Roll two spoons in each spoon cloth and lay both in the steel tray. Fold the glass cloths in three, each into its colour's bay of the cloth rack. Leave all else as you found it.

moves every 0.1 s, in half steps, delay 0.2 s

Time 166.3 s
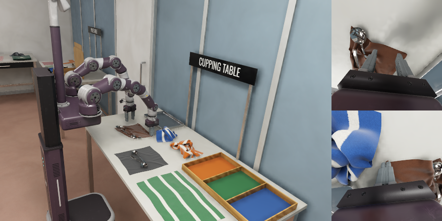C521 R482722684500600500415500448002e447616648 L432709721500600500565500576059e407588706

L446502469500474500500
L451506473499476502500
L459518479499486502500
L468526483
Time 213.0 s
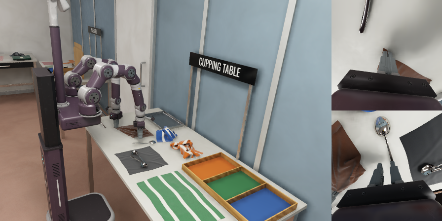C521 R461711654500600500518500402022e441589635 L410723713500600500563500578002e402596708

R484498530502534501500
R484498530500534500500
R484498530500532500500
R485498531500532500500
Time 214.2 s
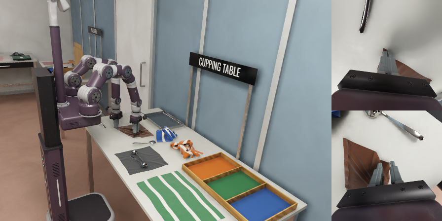C521 R452711673500600499448499415022e433593646 L410723713500600500563500578002e402596708

R490526518503506500500
R493520510503504500500
R496510502
R498502499
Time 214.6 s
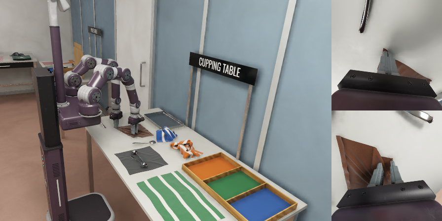C521 R450717678500600500441500419022e432599650 L410723713500600500563500578002e402596708

R498500499500500500500
hold
hold
R502504494500508500500
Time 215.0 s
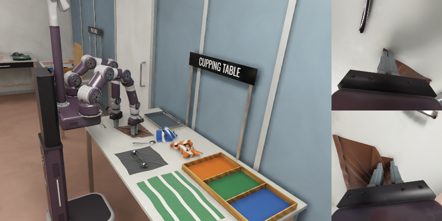C521 R450718678500600500441500420022e432599650 L410723713500600500563500578002e402596708

R501508488500516500503
R501510488500518500500
R501512488500516500494
R501514491500514500500
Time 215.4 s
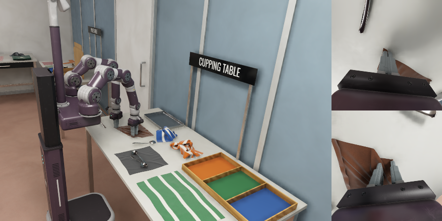C521 R450719676500600500434499424025e432600650 L410723713500600500563500578002e402596708

R500514493500510500500
R501510496
R500508497501502498500
hold
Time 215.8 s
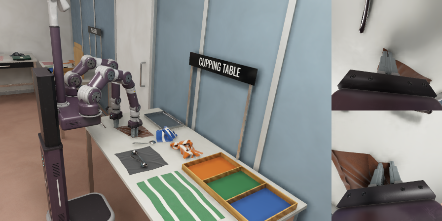C521 R450722675499600500428499431019e433603650 L410723713500600500563500578002e402596708

hold
hold
R500502497499500502493
hold
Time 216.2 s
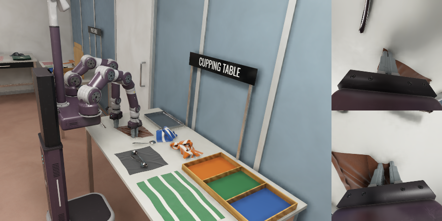C521 R451723675500600500427500431019e433603650 L410723713500600500563500578002e402596708

hold
R497504498500500500504
hold
hold
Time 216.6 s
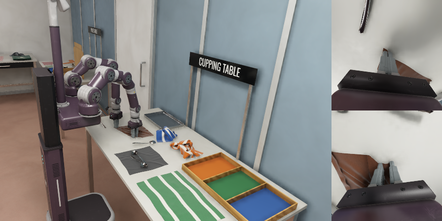C521 R450723675500600500427500431019e433603650 L410723713500600500563500578002e402596708

hold
hold
R498502496500500500496
hold
hold
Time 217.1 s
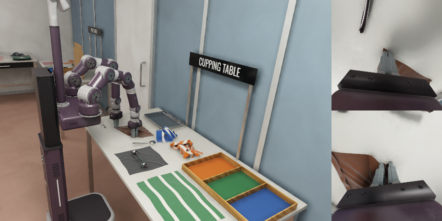C521 R450723675500600501427500431011e433603649 L410723713500600500563500578002e402596708

hold
R498504496498498499497
hold
R497504498499500502505
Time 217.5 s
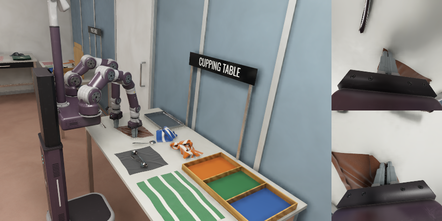C521 R451723675500600500428501431002e433603650 L410723713500600500563500578002e402596708

hold
R498504496500500500495
hold
hold
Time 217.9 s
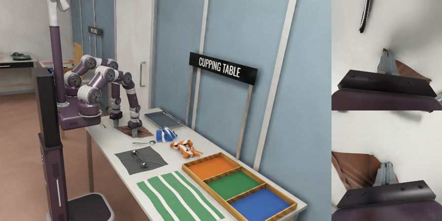C521 R451723675500600500427500431001e433603650 L410723713500600500563500578002e402596708

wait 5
R502488497 L503488500500502500500
R505472496499502502500 L508472503500506500500
R508460499500504500500 L514462505500510500500
R507458497500506500500 L515456506500510500500
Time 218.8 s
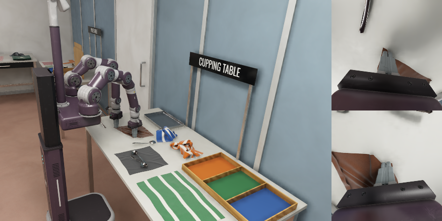C521 R451721675500600500427500431001e433600649 L410721713500600500564500577002e402593708

R508456496 L517454504500510500500
R510454500500504500500 L517456504500510500500
R510454500498504499500 L515456503500510503500
R512454501498504499500 L515454503502510501500
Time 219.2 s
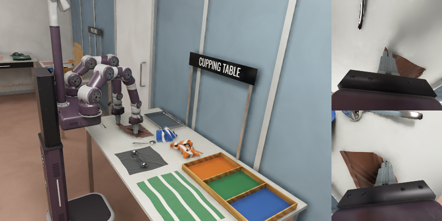C521 R453710675500600501424500434001e433592646 L414710715501600500570500571002e403584708

R513446499499506502500 L518448503500512500500
R514436498499506502500 L522440500500512500500
R513430495500506500500 L526432501500510500500
R515428493500506500500 L527428504500510500500
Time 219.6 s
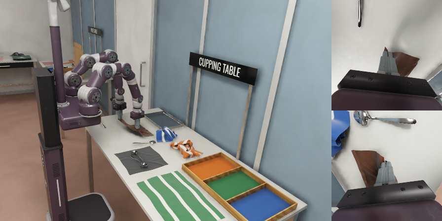C521 R456700675500600500422500437001e433584643 L418701716500600500575500566002e400575705

R516428491500506500500 L528428502499508502500
R517430493500506500500 L529432501499508502500
R515432493499506502500 L529432501500506500500
R511430491499506502500 L529430501500506500500
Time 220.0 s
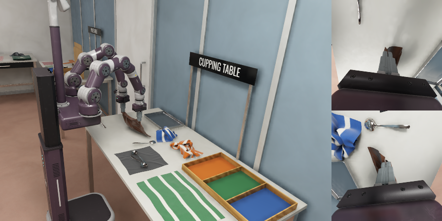C521 R460684674500600501420501441001e431573637 L424685717500600500580500560002e395565700

R511430491498506499500 L528430502500508500500
R511434491498506499500 L528430502500508500500
R513440492499506502500 L525436503500506500500
R511450491499506502500 L520448502500504500500
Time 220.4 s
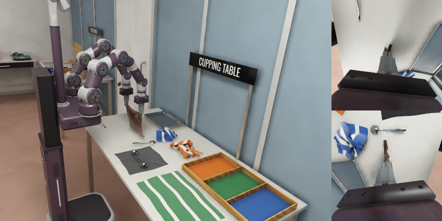C521 R463667672500600500417500445001e428565632 L432668718500600501583500555002e391558696

R509460494 L514462500499504502500
R506470495500502500500 L512470501
R505482496 L506482499
R500492497 Le503490502
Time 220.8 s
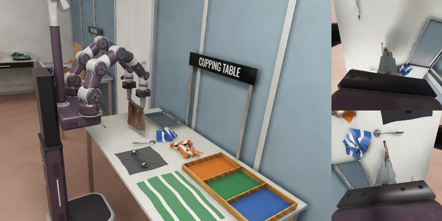C521 R465659671500600500415500447001e428561629 L435659718499600500585500553002e389555694

hold
hold
R498500499
hold
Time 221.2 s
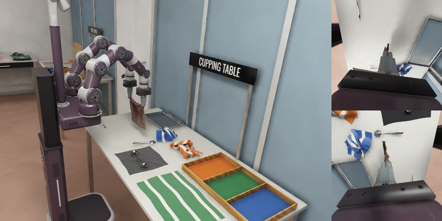C521 R466657671500600500415500447001e427560628 L436658718499600500585501553002e389555694

hold
L497500500
Le504492505
hold
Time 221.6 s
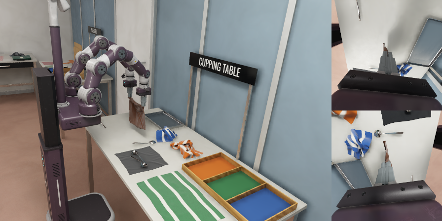C521 R466658671500600500415500447001e427561628 L436658718499600500585501553002e389555694

hold
hold
hold
hold
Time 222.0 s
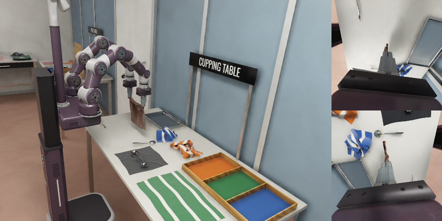C521 R466658671500600500415500447001e427561628 L436658718499600500585501553002e389555694

hold
hold
hold
hold
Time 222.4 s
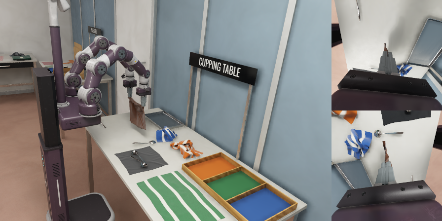C521 R466658671500600500415500447001e427561628 L436658718499600500585501553002e389555694

hold
hold
hold
hold
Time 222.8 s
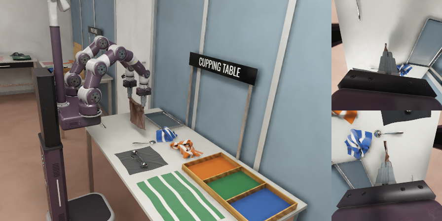C521 R466658671500600500415500447001e427561628 L436658718499600500585501553002e389555694

hold
hold
hold
hold
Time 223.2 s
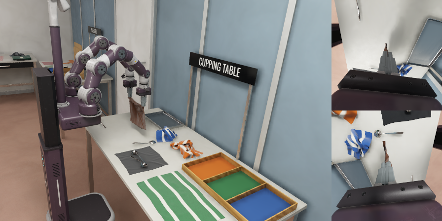C521 R466658671500600500415500447001e427561628 L436658718499600500585501553002e389555694

hold
hold
hold
hold
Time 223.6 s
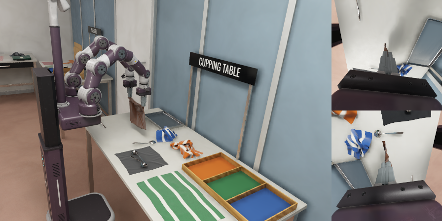C521 R466658671500600500415500447001e427561628 L436658718499600500585501553002e389555694

hold
hold
R504504508 L504504508
R512512518 L512512518
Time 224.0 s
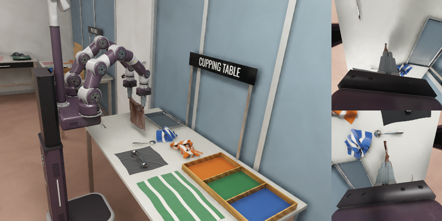C521 R466658671500600500415500447001e427561628 L436658718499600500585501553002e389555694

R519522528 L518524527
R517532531 L518534530501502498500
R496540512 L498540513
R474544489 L474544489501500498500
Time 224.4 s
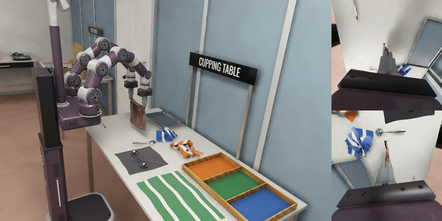C521 R469662676499600500415499447001e431566634 L439662723499600500585501553002e393560699

R461542475 L460544474
R459540471 L458542473
R461544475 L460542477
R463546479 L463542479
